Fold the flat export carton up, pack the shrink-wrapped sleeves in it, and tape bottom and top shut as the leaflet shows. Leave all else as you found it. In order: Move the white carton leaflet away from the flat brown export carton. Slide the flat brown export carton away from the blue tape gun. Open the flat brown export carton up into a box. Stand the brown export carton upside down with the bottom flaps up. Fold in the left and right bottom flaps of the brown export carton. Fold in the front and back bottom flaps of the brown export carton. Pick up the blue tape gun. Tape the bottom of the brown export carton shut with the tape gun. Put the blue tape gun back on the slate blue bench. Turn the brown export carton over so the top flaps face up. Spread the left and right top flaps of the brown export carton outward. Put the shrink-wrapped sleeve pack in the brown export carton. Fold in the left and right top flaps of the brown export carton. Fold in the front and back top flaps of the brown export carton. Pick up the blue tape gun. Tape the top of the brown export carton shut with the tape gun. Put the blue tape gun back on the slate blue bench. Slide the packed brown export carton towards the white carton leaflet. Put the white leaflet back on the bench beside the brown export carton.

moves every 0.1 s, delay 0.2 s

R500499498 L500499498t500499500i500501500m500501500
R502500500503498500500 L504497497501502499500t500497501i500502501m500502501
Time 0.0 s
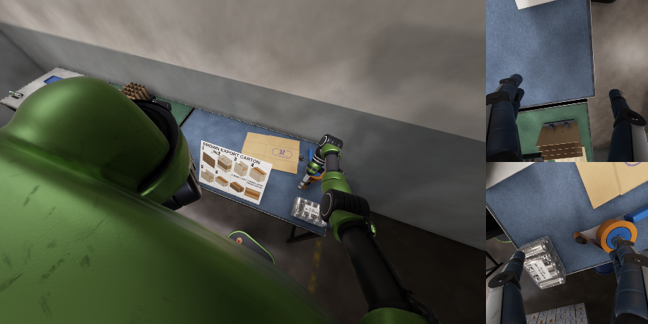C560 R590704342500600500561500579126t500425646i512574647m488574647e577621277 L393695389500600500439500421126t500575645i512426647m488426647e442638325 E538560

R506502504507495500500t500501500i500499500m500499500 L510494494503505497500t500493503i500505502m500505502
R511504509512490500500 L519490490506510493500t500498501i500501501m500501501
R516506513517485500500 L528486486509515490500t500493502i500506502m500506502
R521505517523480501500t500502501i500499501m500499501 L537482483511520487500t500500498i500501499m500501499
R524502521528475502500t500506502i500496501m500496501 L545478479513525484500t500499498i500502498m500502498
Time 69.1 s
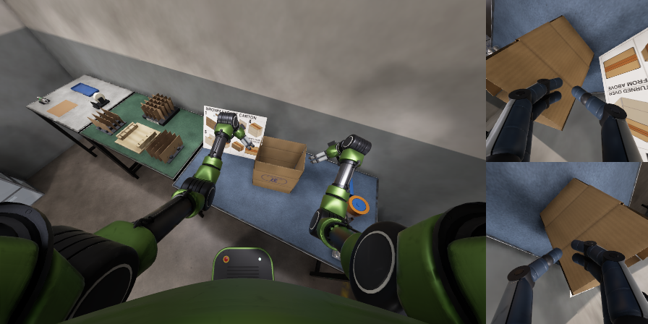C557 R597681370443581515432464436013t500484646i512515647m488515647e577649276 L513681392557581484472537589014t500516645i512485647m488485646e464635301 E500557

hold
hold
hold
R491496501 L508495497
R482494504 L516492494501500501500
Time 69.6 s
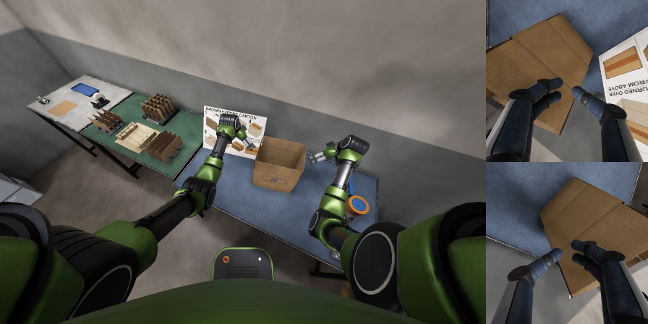C557 R596682371444581515432464436013t500484646i512515647m488515647e576650276 L515682392557581485472536589014t500516645i512485647m488485646e464635301 E500557

R474494506500501497500 L524492492502500503500
R471497506499501495500 L526496491502500505500
R472502506498500493500 L527503490502500507500
R473507506498500492500 L526508491502500508500
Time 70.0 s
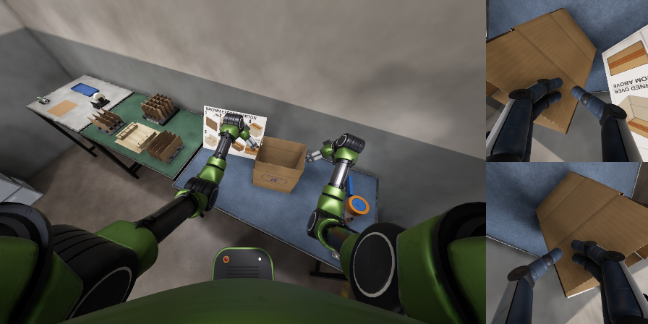C557 R591681372445582515431465437013t500484646i512515647m488514646e575650276 L520681391555582486471535589014t500516645i512485647m488485646e466635301 E500557

R473511505498500492500m500504502 L526512490502500508500m500496502
R473513503498500492500m500507503 L524513490502500508500m500494503
R472510499498500494500m500509504 L523510487502500506500m500493504
R470506495498500495500m500511504 L523505484501500504500m500491504
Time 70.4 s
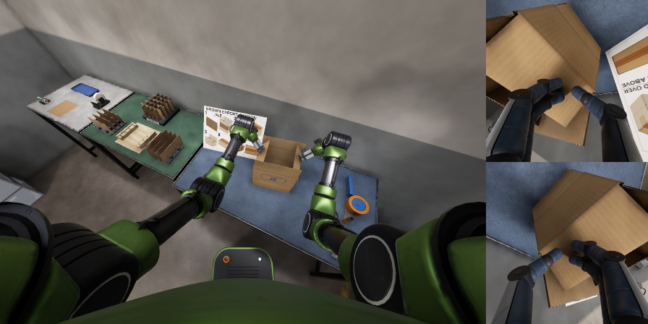C557 R583682374452587514428470438011t500484646i512515647m488509644e571651277 L528683389548587488468530590011t500516645i512485647m488490644e472634301 E500557

R471504494499500496500i500501500m500512505 L521504481501500504500
R472507494498500496500t500496500i500505500m500512502 L518507482501500504500t500504500i500493501m500489502
R476515496498499495500t500489500i500510500m500510500 L516515484501500506500t500512500i500486500m500488500
R479522497497499493500t500493500i500504500m500500498 L513522488502500508500t500507500i500495500m500498499
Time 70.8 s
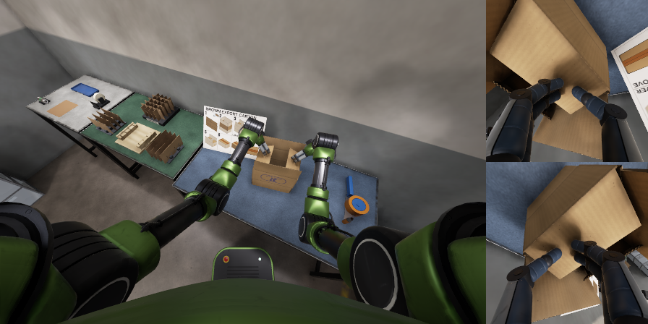C557 R574684373458590513426474438018t500483645i512516647m488520648e566652274 L535684384543590490466526590017t500517645i512485647m488481648e477635297 E500557

R481526497497499492500t500486500i500509500m500505498 L512527488502500509500t500514500i500491500m500494499
R483526495497500491500t500490500i500505500m500502499 L510528487502500509500i500496500m500497499
R486527492497500491500t500482500i500512500m500511500 L507528485502500509500t500518500i500488500m500489499
R489527489497500490500t500488500i500506500m500505500 L503528485502500510500t500511501i500495500m500495500
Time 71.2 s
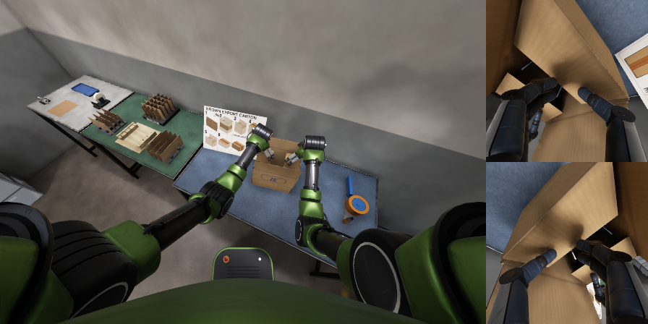C557 R569690373465593510424478438034t500473645i512524647m488525647e563653273 L539690381536593492464521591035t500527645i512475647m488475647e480634296 E500557

R494527486497500489500t500482500i500512500m500511500 L496527485502500511500t500517500i500489500m500489500
R499525486496500489500t500476499i500517500m500516500 L491525487502500511500t500523498i500483500m500484500
R504520488497500491500t500468497i500523500m500523500 L488520491502500509500t500531496i500477500m500477500
R508514492498500494500t500472496i500518500m500519500 L488514496501500507500t500528496i500482500m500482500
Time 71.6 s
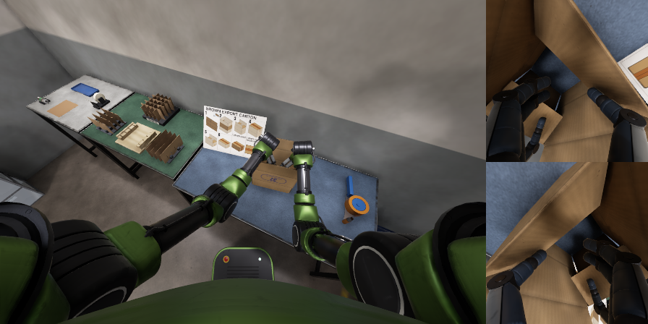C557 R566699369477597507422486439068t500453645i512538647m488538647e560654269 L539699377524597495462514592068t500547645i512462647m488462647e483635293 E500557

R510509494498501496500t500480496 L488510500501500505500t500520497
R511506495499501496500t500490497 L488506502501500504500t500511498
R510504495t500495499 L488505501t500505499
R508502496499502500500t500503501i500497500m500497500 L490504500499498501500t500498501i500503500m500503500
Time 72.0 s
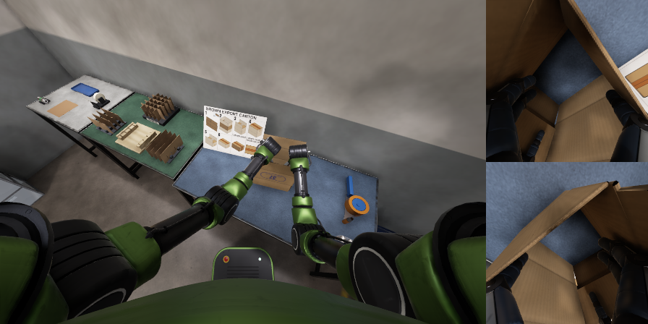C557 R568703367483598505422490438108t500431643i512556647m488556647e560654267 L537703376518598497463510592107t500568643i512444647m488444647e484636292 E500557

R501496500500503504500t500516502i500489500m500489500 L498498500498497497500t500486502i500511500m500511500
R494489505500503509500t500516502m500489500 L507490501496497493500t500485501
R493480510502503513500t500514501i500489500m500489500 L510480505495497489500t500487501i500511500m500511500
R496472513503502515500t500512500i500489500m500489500 L509471510495498486500t500488500i500511500m500511500
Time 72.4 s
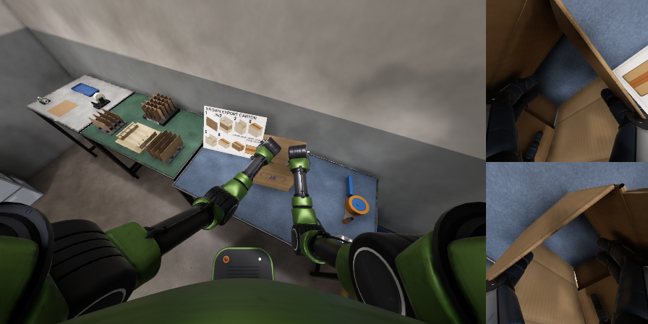C557 R569702368484599505422491438090t500442645i512549647m488550647e560654268 L537703376517598497464509593090t500558646i512451647m488451647e484636292 E500557

R505467512503501515500t500511500i500489500m500488500 L501466513496499486500t500489500i500512500m500512500
R511465509503501514500t500511500i500488500m500488500 L495465515496499486500t500489500i500512500m500512500
R513465505503501511500t500512500i500488500m500488500 L491464512497500489500t500488500i500512500m500512500
R511466502503500508500t500512500i500487500m500488500 L491465508498500492500t500488500i500513500m500513500
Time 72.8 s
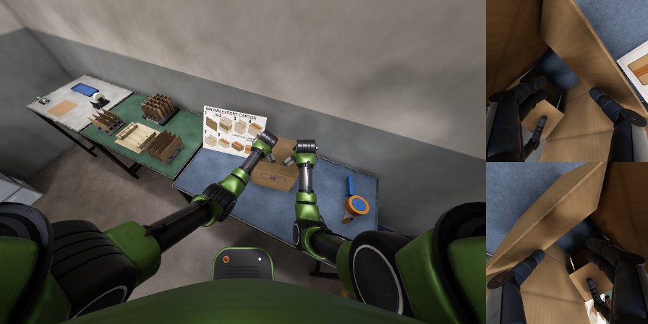C557 R567694371469595508424480439061t500459646i512536647m488537647e561653270 L540694379531595493464519591061t500542646i512464647m488464647e482635293 E500557

R507475500t500512500i500487500m500487500 L494474503499500495500t500488500i500513500m500513500
Rt500512500i500488500m500487500 Lt500487500i500512500m500512500
R500493499t500513500i500493500m500494500 L498494499t500487500i500506500m500506500
Rt500506499i500495499m500495499 Lt500497499i500503499m500503499
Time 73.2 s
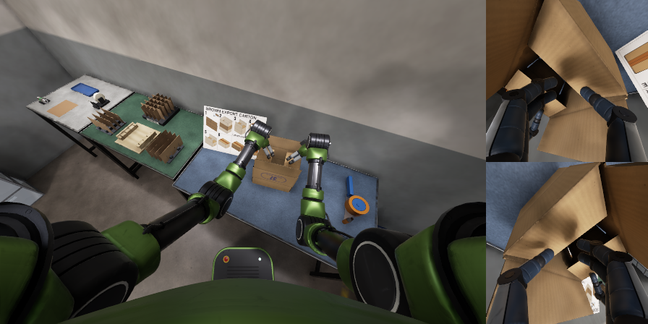C557 R571684372461591511425475438031t500473646i512521647m488522647e564652273 L538684382539591491466524591032t500527646i512479647m488479647e479635296 E500557

Ri500498499m500498499 Lt500491496i500509497m500509497
Rt500503499i500496499m500495499 Lt500497499i500503499m500503499
R499496499t500502500i500498500m500499500 L495497500498499499500t500499501i500500501m500501501
R499491500499501500500t500506499i500496499m500496499 L489493502496496497500t500500501i500501500m500501500
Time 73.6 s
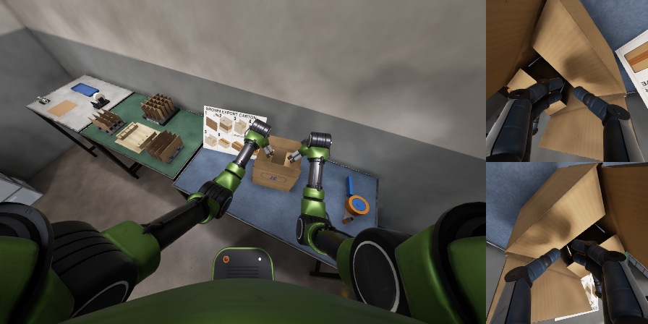C557 R571683372460591511426475438017t500481645i512515646m488516646e564652273 L538683382540591490466525591012t500516644i512487646m488487646e478635296 E500557

R499482501498503502500t500499500i500499500m500500501 L478491507493491494500t500494498i500506498m500506498
R498475502497505505500t500503499i500497499m500497499 L468493512489486492500t500499500i500501500m500501500
R498469502495509508500t500501501i500500501m500500501 L457495515485481489500t500496498i500503499m500503499
R498465503493512511500t500503499i500498499m500498499 L449497517481477487500t500501502i500498502m500498502
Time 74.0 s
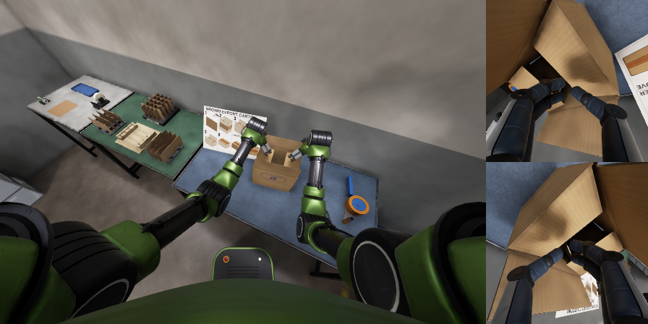C557 R571680373460591511425474440011t500485645i512512646m488513646e564652275 L534682383544589488462530587007t500513644i512490645m488490645e477634297 E500557

R498463505491515514500t500500501i500500501m500499501 L443498511479475485500t500499501i500500501m500500501
R499464509491516515500t500502499i500498499m500497499 L441498500478474485500t500499502
R499467512490517516500t500507498i500494498m500494498 L445497483480475486500t500498499i500503499m500503499
R499471516490517516500t500500501i500499500m500499500 L452496464482479488500t500499500i500501500m500501500
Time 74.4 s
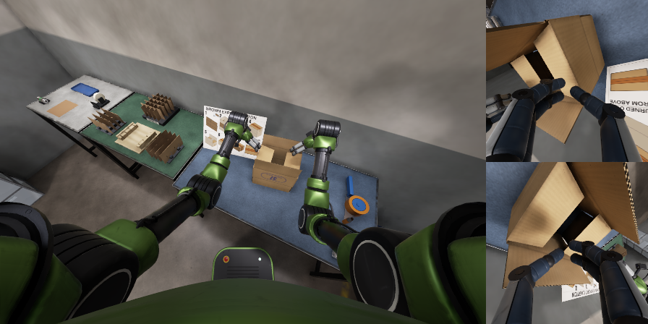C557 R571670374450586510422460453008t500487645i512511646m488512646e567649281 L519681388560579484448553567007t500513645i512489646m488489646e469633302 E500557

R500475521490518516500t500503499i500497499m500497499 L462496449486483490500
R501480527490517516500t500499502i500502502m500502502 L472497438489487492500t500500501
R502486533490517515500t500502500i500499500m500499500 L484498432491489493500m500499500
R503491538490517515500t500499501i500502501m500502501 L496498430491491494500
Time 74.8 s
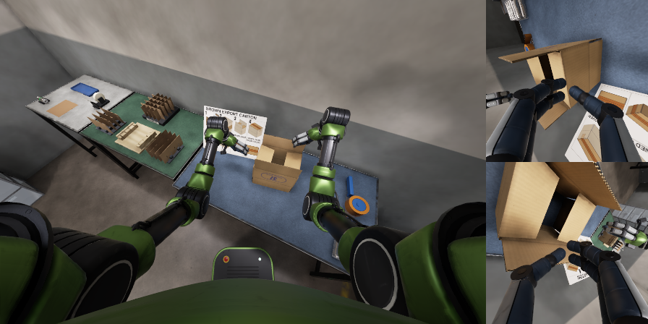C557 R570660380437577512423442473001t500490644i512508645m488508645e571643290 L504680377573567486443571542005t500512645i512490646m488490646e459641295 E500557

R502498541491517515500 L513498434492493495500
R500505542492516514500 L531497443494494496500
R496513539493514512500 L548497456496496497500
R493521533494512510500 L559497469
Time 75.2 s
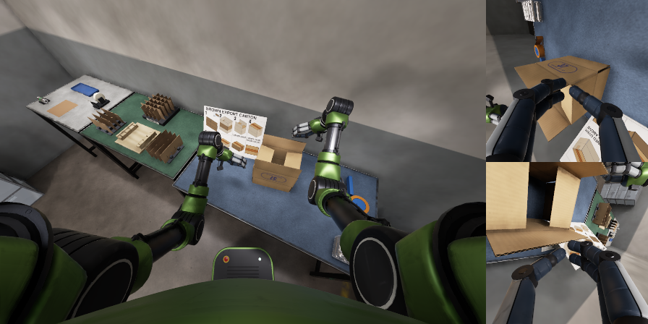C557 R571658395427566517433426497003t500490645i512510646m488510646e577632304 L505679354579561489444578528005t500512646i512490646m488489646e454652273 E500557

R490530525496509507500 L564497479
R486536517497506505500 L566497485
R484538511 L563497488
R484534506 L558497490
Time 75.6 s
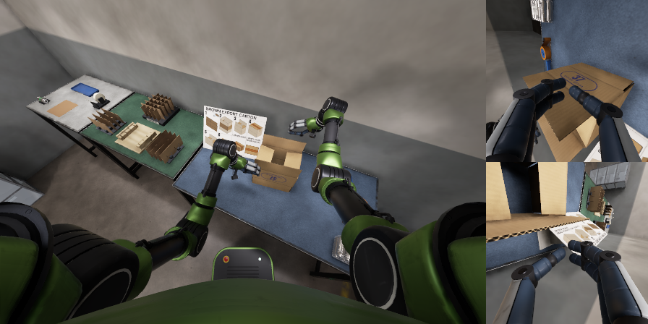C557 R568667404422559522441420508004t500489645i512510646m488510647e577626310 L525678346580559490444579526005t500512646i512490646m488489646e459653269 E500557

R486522497 L545495497
R487506485 L531489508500500499500
R487495474502500498500 L518487519500501500500
R487492468504497495500 L512488527500503502500
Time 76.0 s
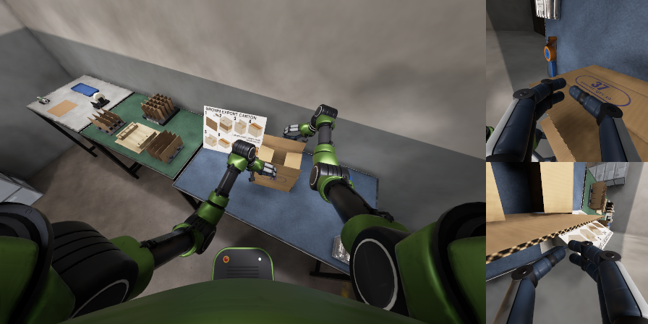C557 R564675406422559522442419510004t500489645i512510646m488510647e576626311 L540677344580559489445579526005t500512646i512490646m488489646e464652271 E500557

R488496466505495492500 L510493531501505504500
R489502466506493491500 L510499533501507506500
R489508468506493491500 L509504532502508507500
R489514470506492492500 L508508529502508507500m500501500
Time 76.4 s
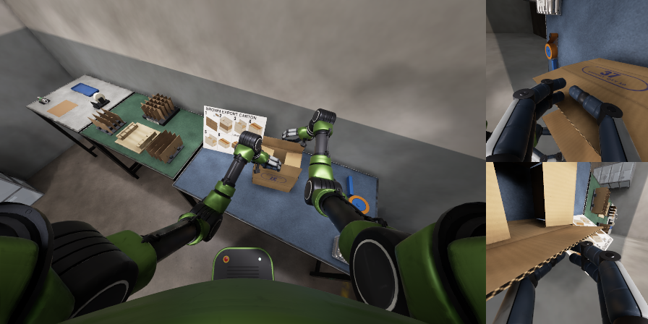C557 R561674397425562523437422505003t500489645i512510646m488510647e572635302 L545674353578561486444578528005t500512646i512490646m488489646e469647280 E500557

R490518474504493493500i500502501 L507512525503508506500
R491520479502495495500 L505517520502506505500
R494521484501497496500i500502501 L504521516502503504500
R495522488499499497500t500498501 L504525512502501504500t500505502
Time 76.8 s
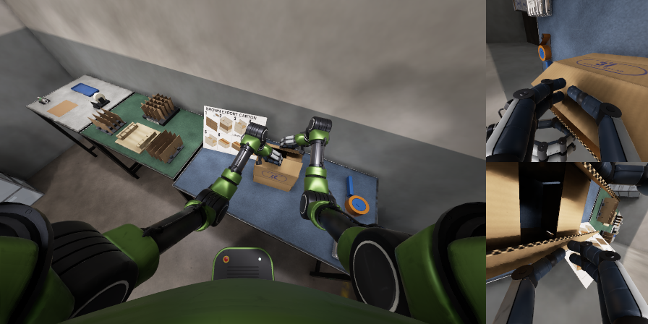C557 R558678388429567522430429495003t500490645i512510646m488510647e568643292 L548677362572567481441573534002t500508644i512490646m488490646e475640291 E500557

R496521491499499497500i500500501 L503525508t500507502
R497518494t500496502i500499500 L502521504501500503500t500509503
R498513496t500495502 L500516501t500511504
Rt500494503i500500499 Lt500512505
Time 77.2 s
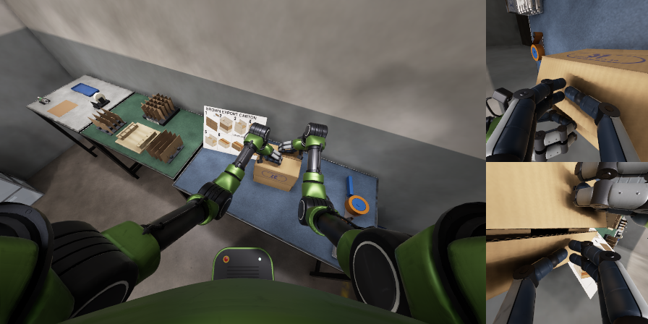C557 R557684385432570521428431494001t500492644i512511647m488510647e567646288 L549684366569570481439570536000t500505643i512490646m488490646e478635295 E500557

R499500500t500493503 L498501497t500513505
R501489503t500492503 L496491493
R504476507t500492503 L493478490t500513504
R508462509 L491464488
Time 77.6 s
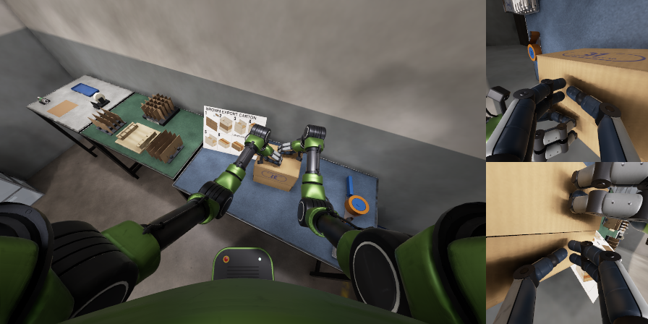C557 R556686384432570520427432494001t500492645i512510646m488510647e566646287 L549686367568571481438570537002t500509645i512490646m488490646e479635296 E500557

R512453505t500494502 L486454491
R518447499t500495501 L481448498
R517455494t500498500 L481455502t500501500
R512470494t500503499 L486470502t500494498
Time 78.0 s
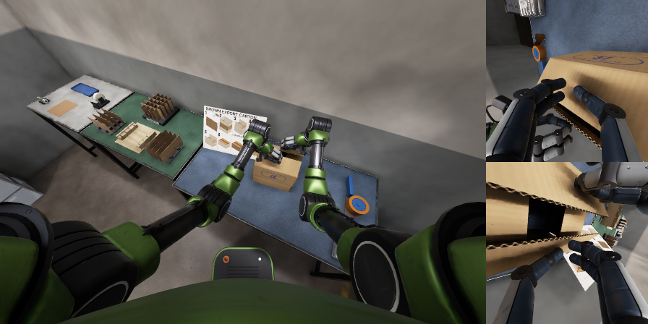C557 R560672386432571520427432494009t500484647i512510646m488510647e568643291 L546672364568571481438569536013t500520648i512490646m488490646e477637293 E500557

Rt500505498 Lt500492498
Lt500493498
hold
Rt500501500 L499499499
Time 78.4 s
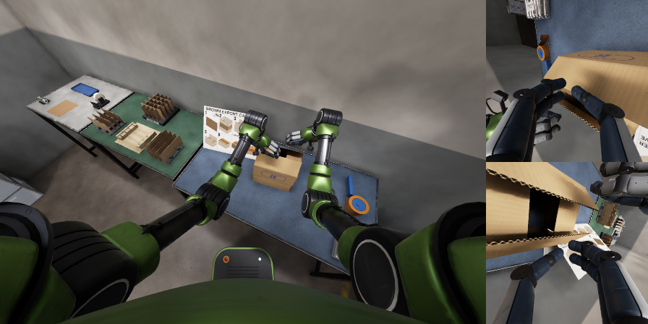C557 R563665385432570520427432494006t500487646i512510646m488510647e570642293 L542665365568571481438569536007t500514646i512490646m488490646e476636295 E500557

R499498499 L499498499
R499494499 L499494499
R499488499 L499489499
R499484499 L498486499
R499484499 L498485499
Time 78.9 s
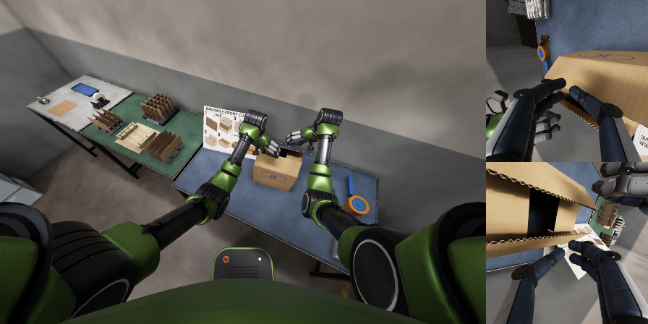C557 R563665385432570520427431494005t500489646i512510646m488510647e570642293 L542665365568571481438569536005t500512646i512490646m488490646e476636295 E500557

R499488499 L498489499
L499493499
hold
hold
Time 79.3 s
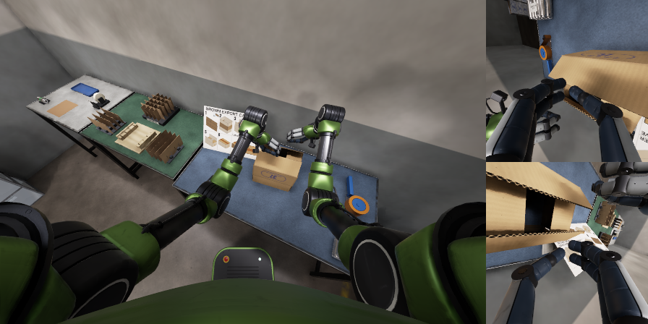C557 R564660385432570520427432494004t500489646i512510646m488510647e570641294 L542660365568571481438569536005t500512646i512490646m488490646e477635296 E500557

hold
hold
B503494494
B508484483
B513472470
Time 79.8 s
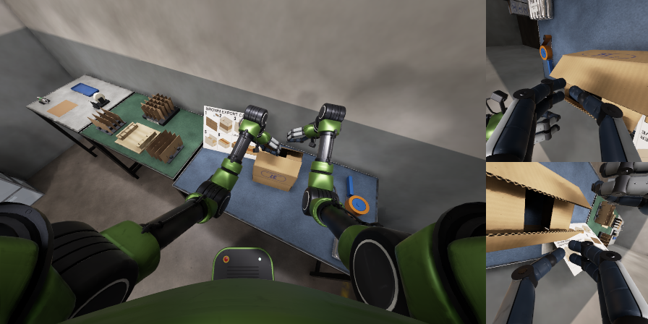C557 R564660385432570520427431494004t500489646i512510646m488510647e570641294 L542660365568571481438569536005t500512646i512490646m488490646e477635296 E500557

B517462459
B521453450
B523446443
R502499498500500500500 B525441439
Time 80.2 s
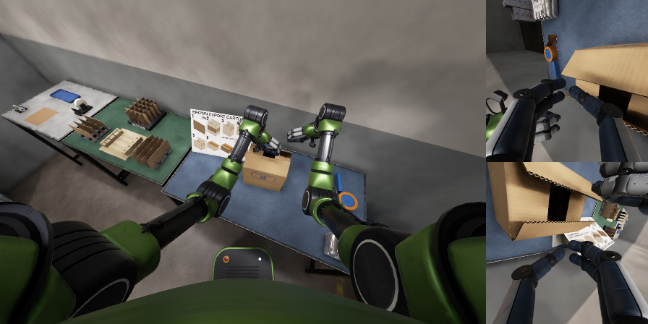C557 R565659386432571520427432494004t500489646i512510646m488510647e574641295 L544660365568570481438570536005t500512646i512490646m488490646e480635297 E500557

B525440437
B525441438
B523445441
B521451447
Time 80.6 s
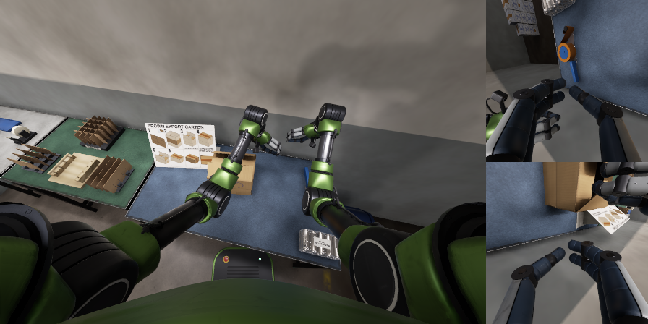C558 R563660385432571520427432494004t500489646i512510646m488510647e575641293 L542660364568571481438569536005t500512646i512490646m488490646e481635297 E500557

B518459455
B514468466
B510479477
B505491490
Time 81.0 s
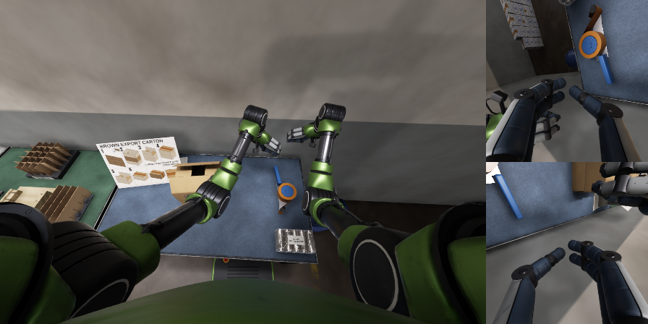C558 R562660384432570520427431494004t500489646i512510646m488510647e570641293 L541660364568571481438569536005t500512646i512490646m488490646e476635296 E500557

hold
hold
hold
hold
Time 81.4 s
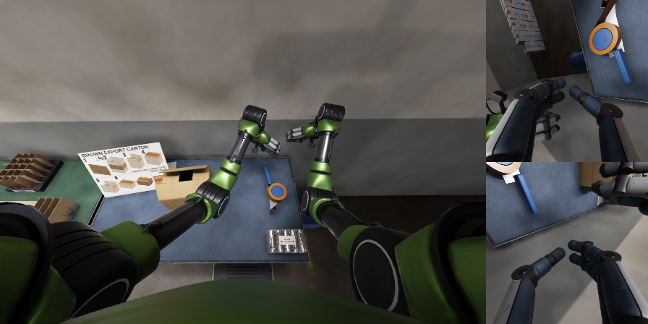C557 R562660385432571520427432494004t500489646i512510646m488510647e568641294 L541660364568571481438569536005t500512646i512490646m488490646e474635295 E500557

hold
hold
hold
hold
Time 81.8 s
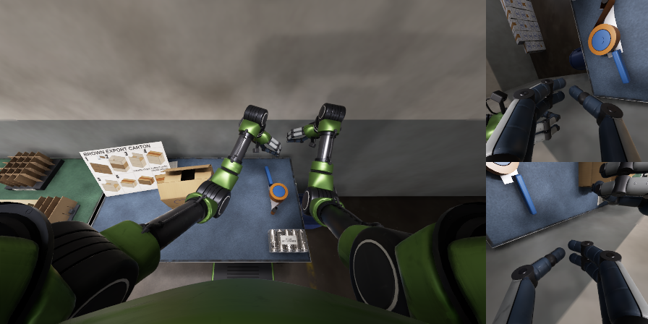C557 R564660385432571520427432494004t500489646i512510646m488510647e570641295 L542660365568571481438569536005t500512646i512490646m488490646e477635296 E500557

hold
hold
hold
hold
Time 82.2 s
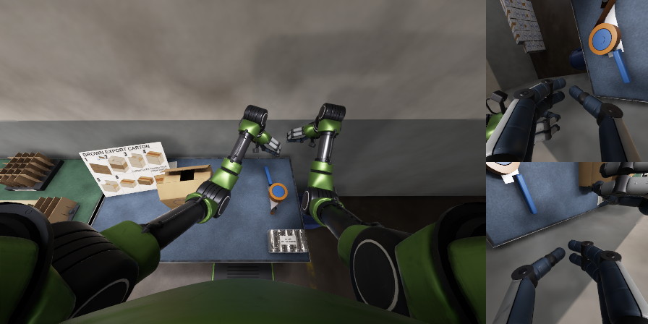C557 R563659385432571520427432494004t500489646i512510646m488510647e570641294 L542660365568571481438569536005t500512646i512490646m488490646e477635296 E500557

hold
R498502497499504502500t500499500m500501500 L492500502500498499500
R496506495499510504500t500497500i500502500m500503500 L483500505500496499500
R494511492497517507500 L471501509500494498500
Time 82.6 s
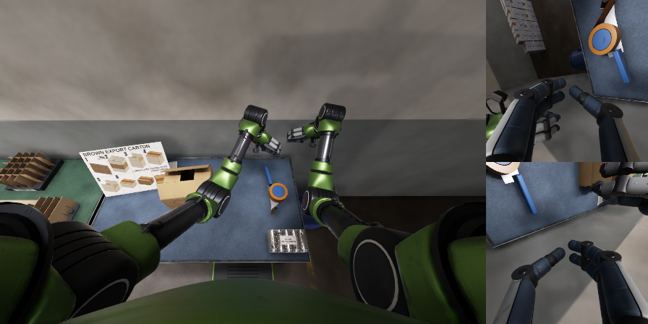C557 R564660385432571520427432494005t500489646i512510646m488510647e570641294 L542660365568571481438569536005t500512646i512490646m488490646e476635296 E500557

R493516490496523510500t500496500i500504500m500504500 L462502513500492497500
R492521487494530513500i500504500 L451504515500489496500
R491525485492535515500t500496500i500505500m500504500 L443505517500487495500
R490527485490538516500 L436506514500485495500
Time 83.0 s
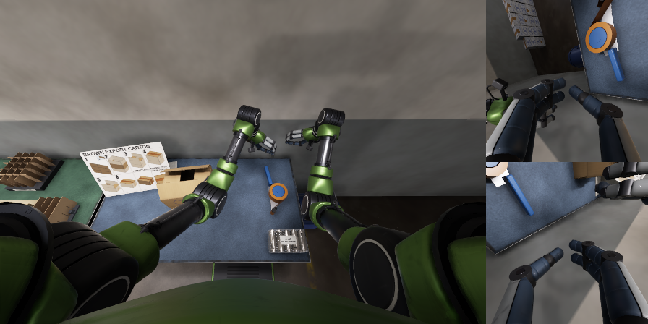C557 R562663384431567529432427507010t500486646i512512646m488513647e570644290 L535660368570570484437571533005t500512646i512490646m488490646e473637296 E500557

R489528485489539516500t500496500i500504500m500504500 L433505512500484495500
R488528485487539515500t500496500i500504500m500504500 L432504509500484495500
R488528485486539515500t500496500i500504500m500504500 L433503506500484494500
R488527486484539514500t500496500i500504500m500504500 L433503504500484494500
